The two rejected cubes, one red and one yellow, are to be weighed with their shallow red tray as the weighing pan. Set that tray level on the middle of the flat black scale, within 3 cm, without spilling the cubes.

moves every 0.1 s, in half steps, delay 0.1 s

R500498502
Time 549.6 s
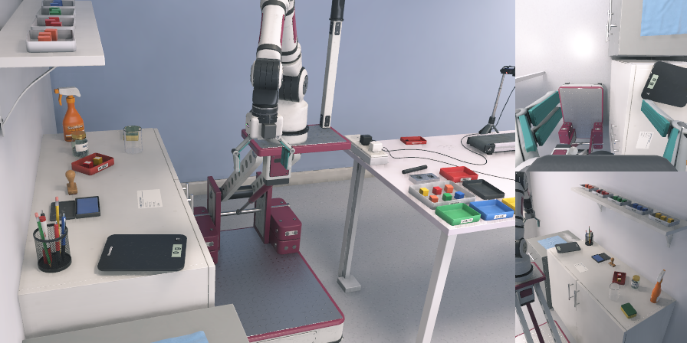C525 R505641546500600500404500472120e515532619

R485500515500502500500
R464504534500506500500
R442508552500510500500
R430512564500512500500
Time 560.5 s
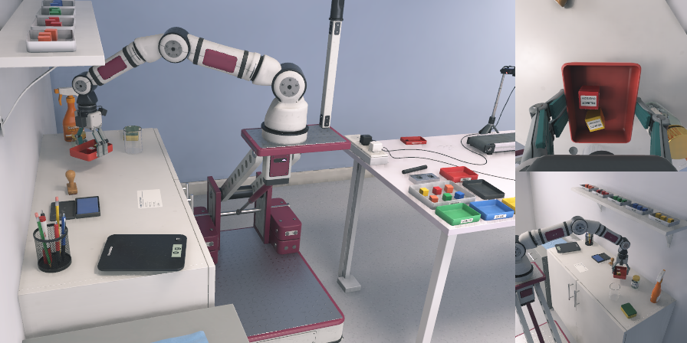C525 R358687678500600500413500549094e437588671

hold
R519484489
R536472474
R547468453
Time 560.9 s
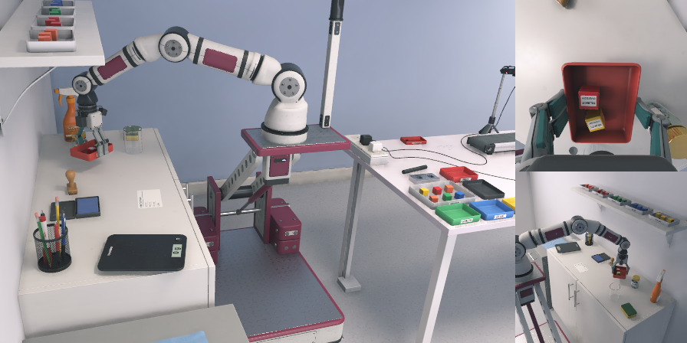C525 R359686677500600500413500549094e438586670

R554474433
R557478420
R558482414
R554486411
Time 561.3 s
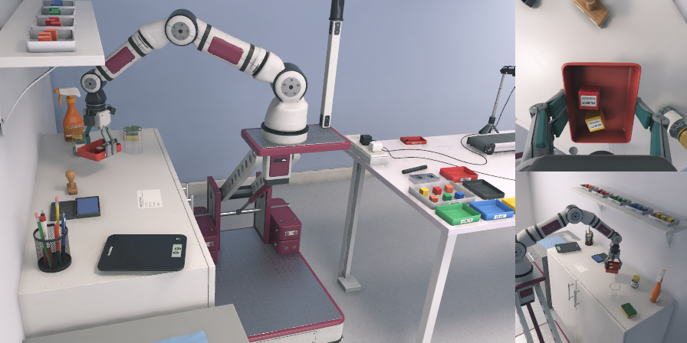C525 R370681663499600500413500549094e444571662

R552490407
R548492407
R548494405
R548496409
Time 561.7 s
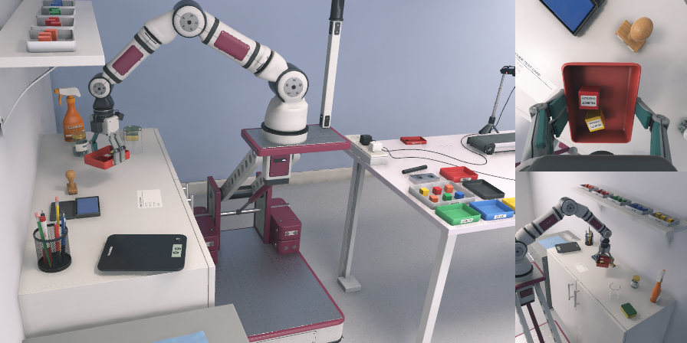C525 R382679643500600500413500549094e450563650

R548496405
R546498407
R544500407
R544500405
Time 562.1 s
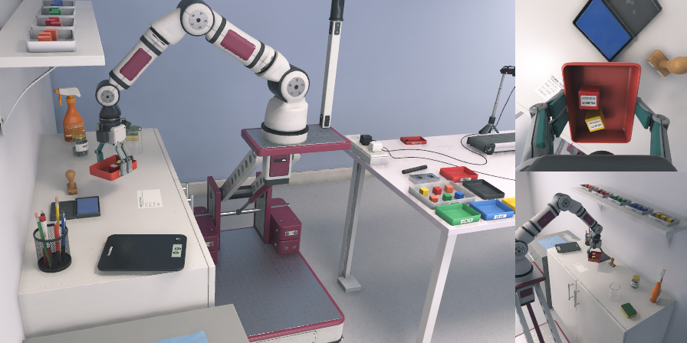C525 R393680619500600500413500549094e458560635

R544500405
R544500407
R544502405
R542502407
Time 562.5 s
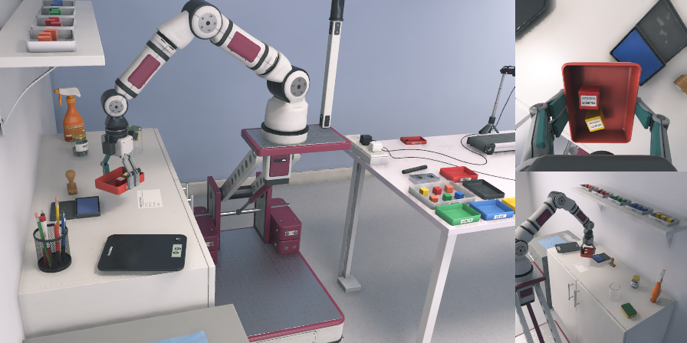C525 R401680601500600500413500549094e462561626

R544504405
R544504407
R542504405
R542504407
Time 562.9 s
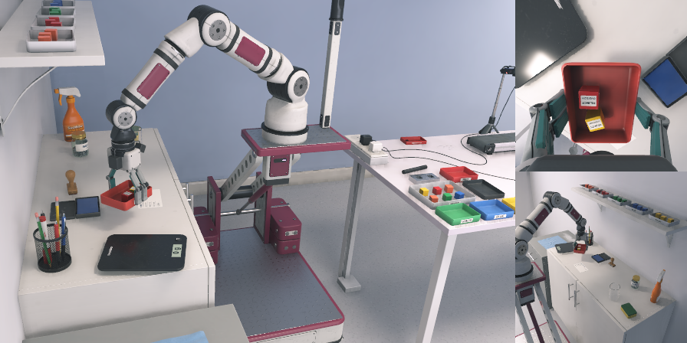C525 R411682579500600500413500549094e468564614

R544506405
R542506407
R542508407
R542510409
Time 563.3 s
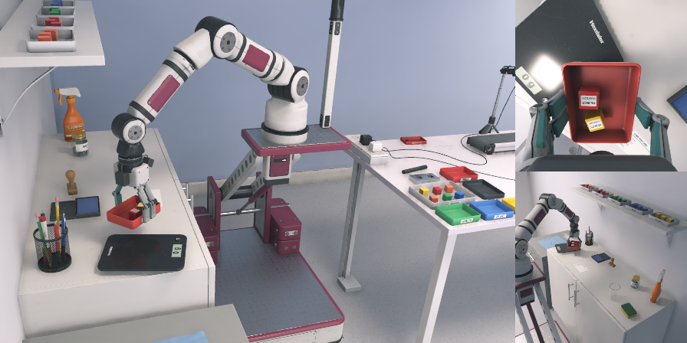C525 R420684558500600500413500549094e474570603

R540510416
R533510432
R525510450
R514504475
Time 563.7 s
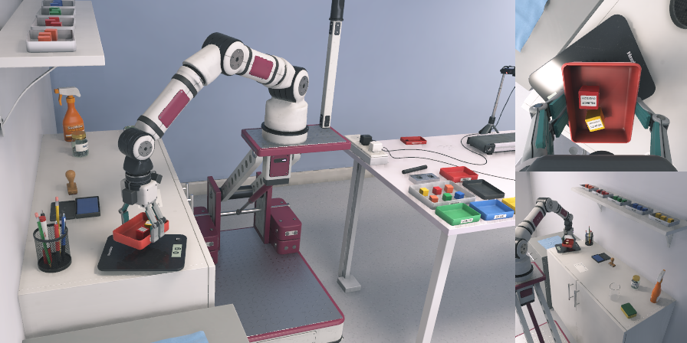C525 R428687540500600500413500549094e479579594

R505498492
hold
hold
hold
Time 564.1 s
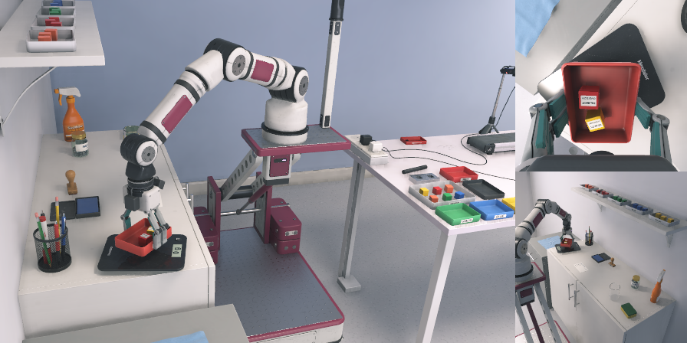C525 R430688536500600500413500549094e480582592

hold
R500494504
hold
R500494504
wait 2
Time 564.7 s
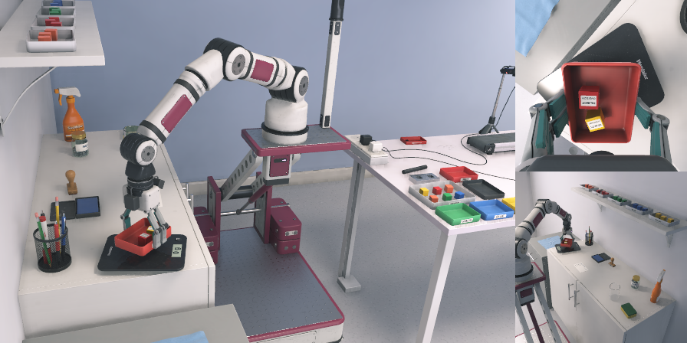C525 R429688536500600500413500549094e480581593

hold
R500510502
R498524500
R500528500
R502524502
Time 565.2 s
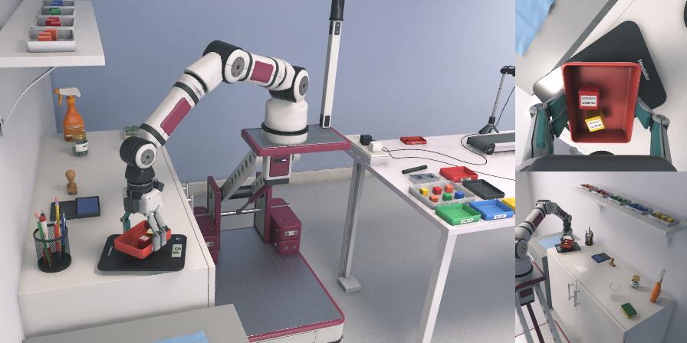C525 R429691536500600500413500549094e479584592

R502516502
R500510502
hold
hold
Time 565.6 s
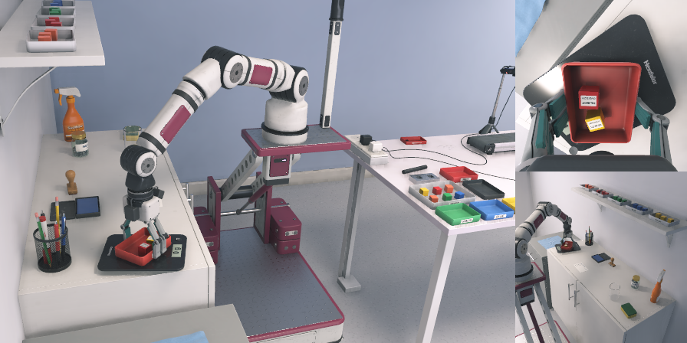C525 R429696536500600500413500549094e478587591

R502498500
hold
R502498502500500500526
hold
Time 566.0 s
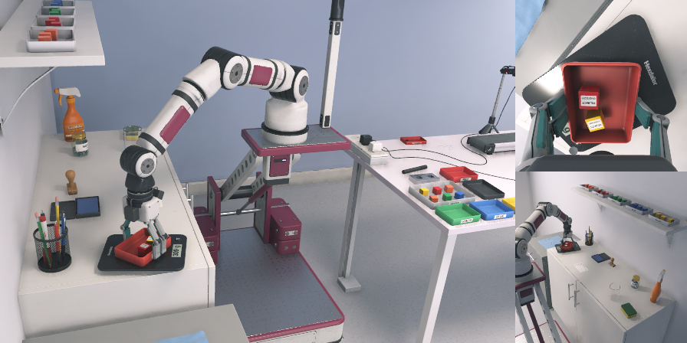C525 R429696536500600500413500549094e478587591

hold
hold
R502492500
R502470500
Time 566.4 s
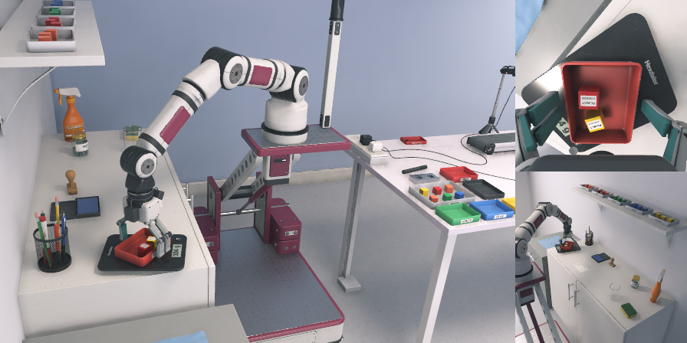C525 R429696536500600500413500549120e478587591

R502444502
R505418508
R511406515
R517410523
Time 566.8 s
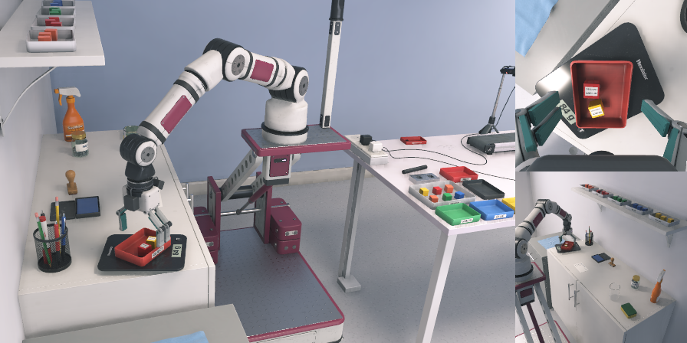C525 R429686537500600500413500549120e480580593

R520430527
R515456519
hold
hold
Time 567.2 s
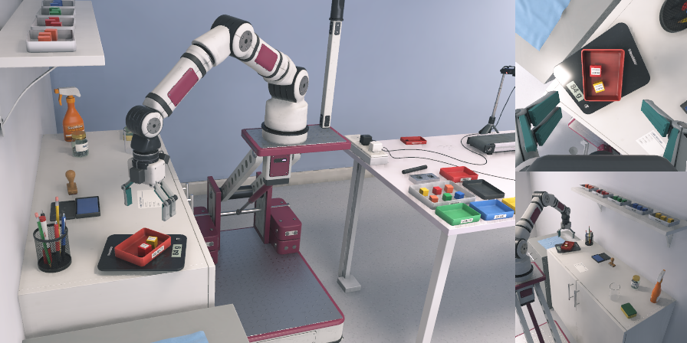C525 R433671541500600499413500549120e484566598

hold
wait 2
R502496500
hold
hold
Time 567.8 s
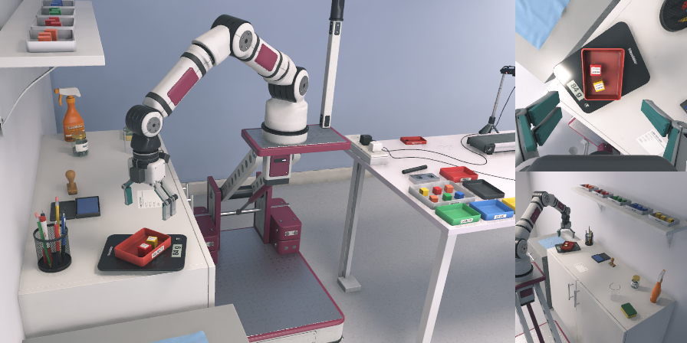C525 R433671541500600500413500549120e484567598

R502496502
hold
hold
hold
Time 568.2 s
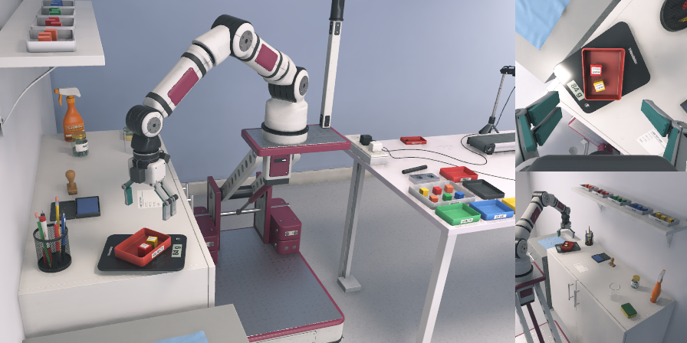C525 R433672541500600500413500549120e484567598

hold
hold
hold
hold
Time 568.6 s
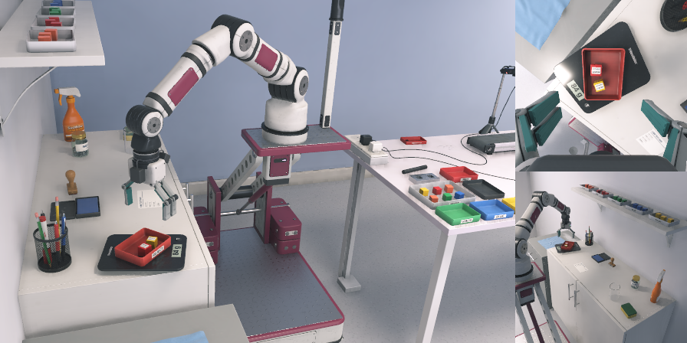C525 R433672541500600500413500549120e484567598

done
